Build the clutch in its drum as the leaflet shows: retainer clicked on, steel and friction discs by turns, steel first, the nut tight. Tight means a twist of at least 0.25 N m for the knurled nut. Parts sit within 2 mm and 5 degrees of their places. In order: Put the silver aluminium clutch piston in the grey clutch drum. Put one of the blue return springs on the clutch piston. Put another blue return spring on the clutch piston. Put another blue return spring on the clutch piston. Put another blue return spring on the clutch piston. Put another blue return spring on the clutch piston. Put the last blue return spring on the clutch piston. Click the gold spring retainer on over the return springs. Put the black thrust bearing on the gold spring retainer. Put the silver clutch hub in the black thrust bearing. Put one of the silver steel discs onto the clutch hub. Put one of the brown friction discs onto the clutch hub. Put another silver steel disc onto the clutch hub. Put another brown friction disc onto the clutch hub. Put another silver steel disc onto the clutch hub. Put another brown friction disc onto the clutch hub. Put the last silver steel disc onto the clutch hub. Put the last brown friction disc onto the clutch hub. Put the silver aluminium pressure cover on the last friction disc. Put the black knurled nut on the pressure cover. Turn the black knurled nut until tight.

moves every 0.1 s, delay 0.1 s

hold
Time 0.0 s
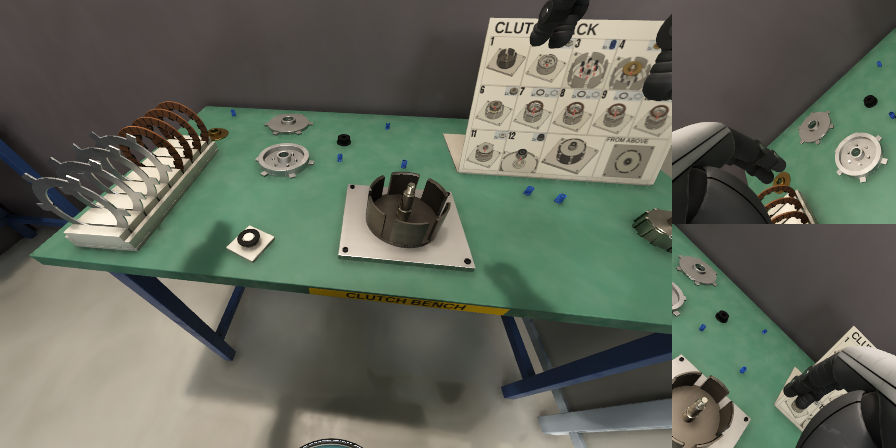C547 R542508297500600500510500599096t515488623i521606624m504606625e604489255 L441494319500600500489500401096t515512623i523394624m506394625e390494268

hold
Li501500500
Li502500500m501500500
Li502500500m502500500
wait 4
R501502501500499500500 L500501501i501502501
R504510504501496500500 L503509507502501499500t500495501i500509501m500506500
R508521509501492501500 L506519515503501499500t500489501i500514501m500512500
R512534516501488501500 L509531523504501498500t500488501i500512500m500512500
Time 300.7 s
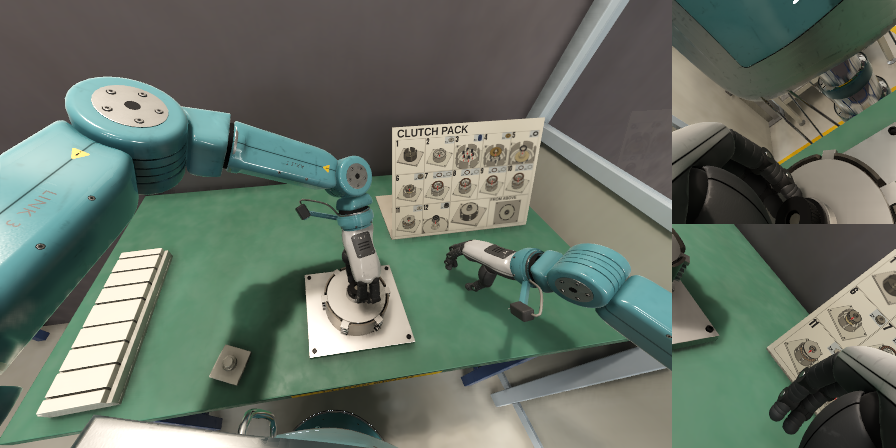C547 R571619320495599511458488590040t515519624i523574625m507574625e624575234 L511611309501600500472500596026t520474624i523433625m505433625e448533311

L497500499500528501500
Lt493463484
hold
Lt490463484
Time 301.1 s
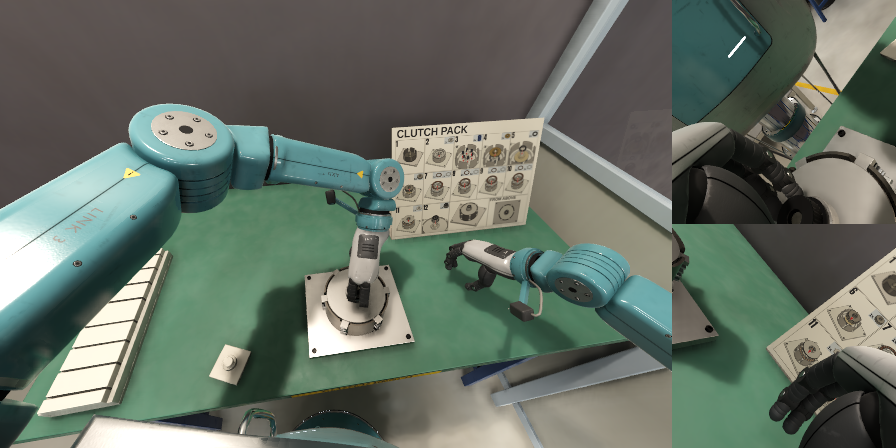C547 R571619320495599511458488590040t515519624i523574625m507574625e624575234 L512611309501600499514501599025t524474624i525433626m504435625e457538310

Lt491467487i497518494m502514493
Lt495486496i499507498m501506497
Lt500501500i500499500m500499500
Lm500499500
L499500500501502501500t502502500i500497500m500499500
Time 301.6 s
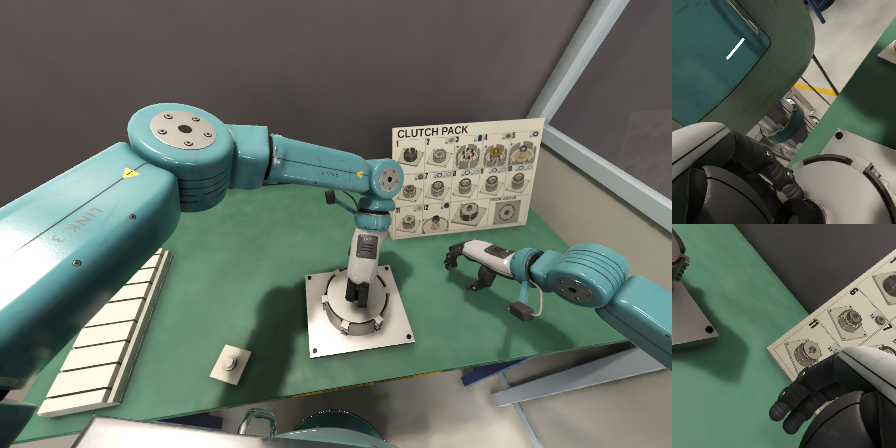C547 R571619320495599511458488590040t515519624i523574625m507574625e625575234 L511611309501600499515500599027t522475624i525433625m504433625e458538310

Lt501502500i500497500m500498500
Lt500505500i500495500m500496500
Lt496509500i500491500m501490500
Lt494507500i499493500m502492500
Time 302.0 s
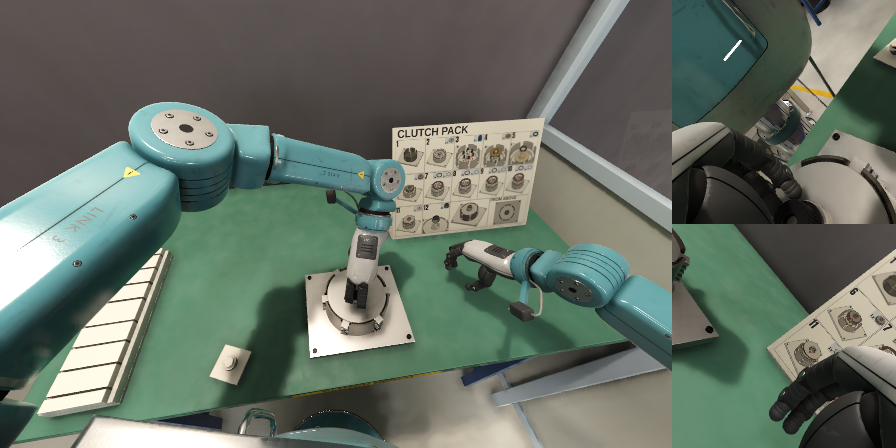C547 R571619320495599511458488590040t515519624i523574625m507574625e625575234 L511611309500600500516500599035t523479624i525428625m504429626e458537310

Lt494504500
Lt496501500
hold
L500499500t498500500
L500491500e497500501
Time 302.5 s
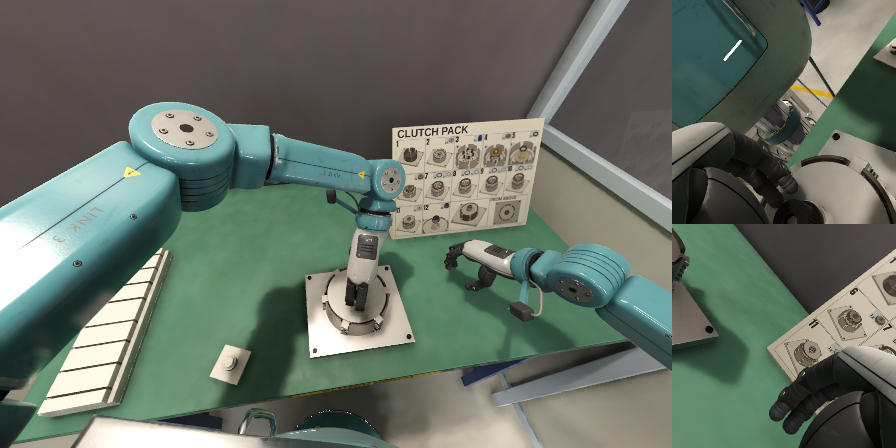C547 R571619320495599511458488590040t515519624i523574625m507574625e625575234 L511611309500600500516500599047t516484624i524423625m506423626e458537310

L500481500e493498502
L497477499499496499500e486494503
L493479498499491499500
L484482496500485499500m501500500
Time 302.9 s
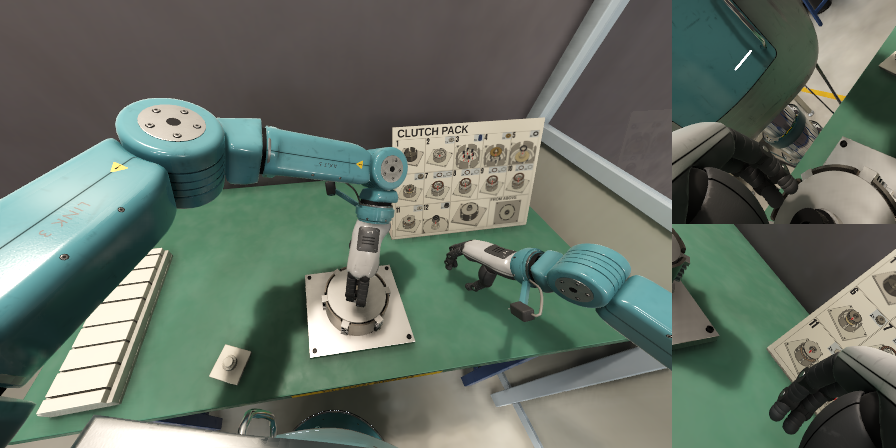C547 R571619320495599511458488590040t515519624i523574625m507574625e625575234 L510605309500600500514500599047t515484624i524423625m506423626e455536311

L475485493500482499500
L467486492499480498500
L463486491499480499500
L462486490499480500500
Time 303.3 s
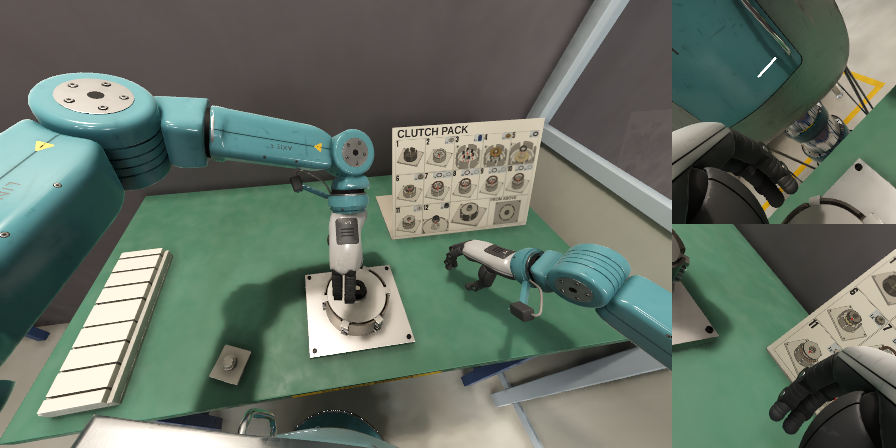C547 R571619320495599511458488590040t515519624i523574625m507574625e625575234 L501598306502600500490500600047t515484624i524423625m507423626e437530312

L463486489499480500500
L464487488499480501500
L465487487499480501500
L469489488499482502500
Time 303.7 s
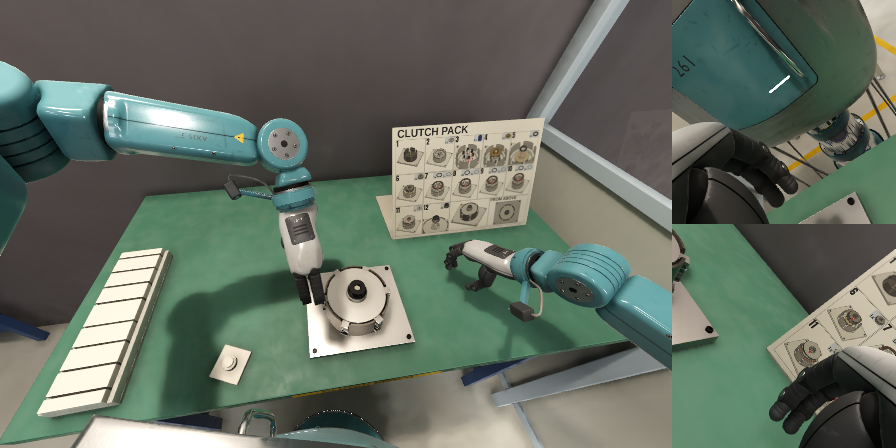C547 R571619320495599511458488590040t515519624i523574625m507574625e625575234 L485592302502600501462500592047t515484624i524423625m507423626e414525306

L474492489499484502500
L484495493499490501500
hold
hold
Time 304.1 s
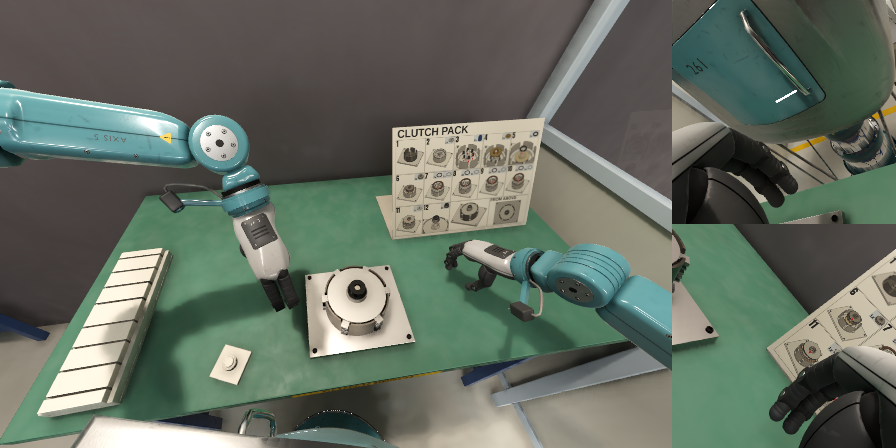C547 R571619320495599511458488590040t515519624i523574625m507574625e625575234 L475589298500600500442500581047t515484624i524423625m507423626e399522298

hold
hold
hold
hold
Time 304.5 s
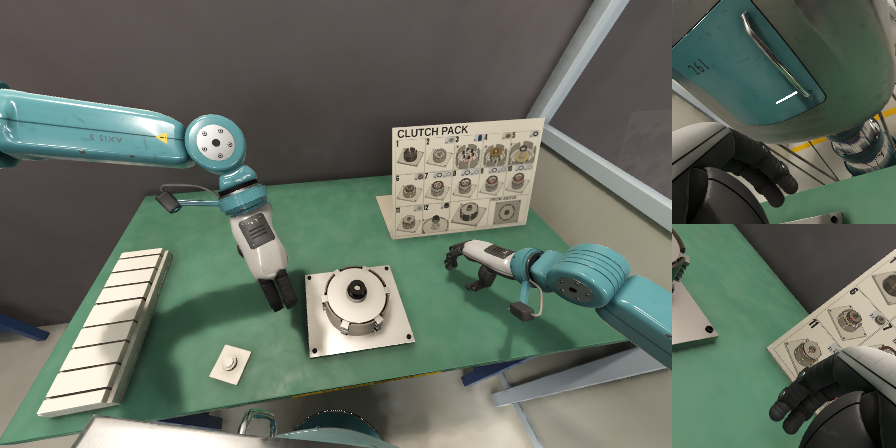C547 R571619320495599511458488590040t515519624i523574625m507574625e625575234 L475589298500600500442500581047t515484624i524423625m507423626e399522298

hold
hold
hold
hold
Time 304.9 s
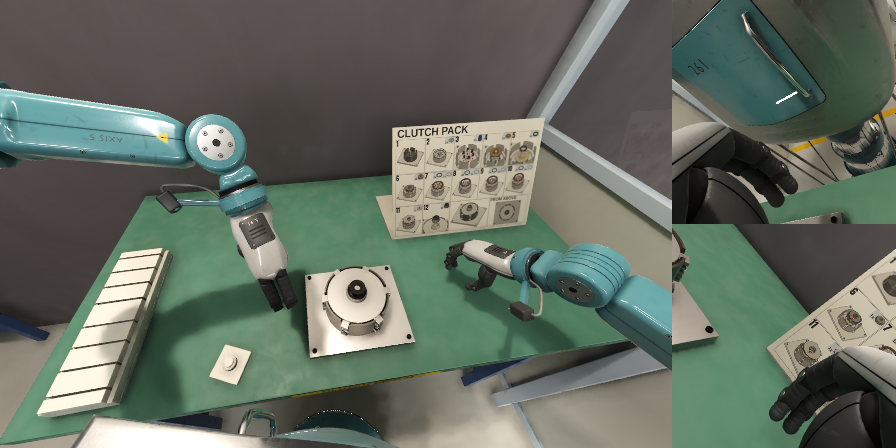C547 R571619320495599511458488590040t515519624i523574625m507574625e625575234 L475589298500600500442500581047t515484624i524423625m507423626e399522298

hold
hold
hold
hold
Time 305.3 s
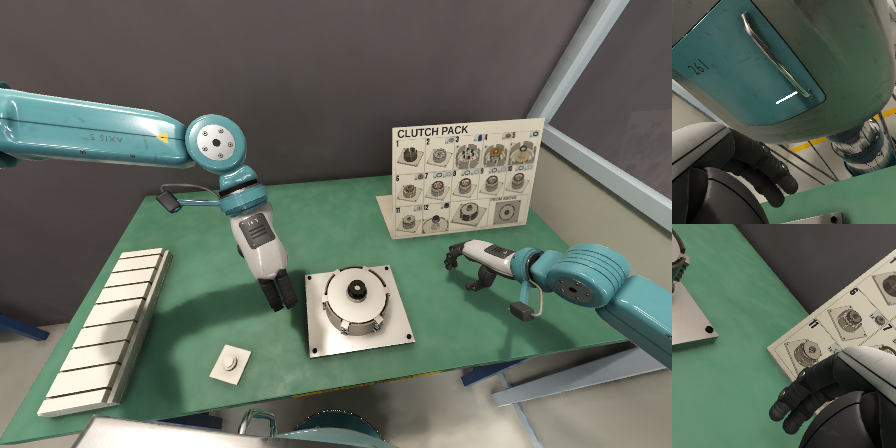C547 R571619320495599511458488590040t515519624i523574625m507574625e625575234 L475589298500600500442500581047t515484624i524423625m507423626e399522298

done
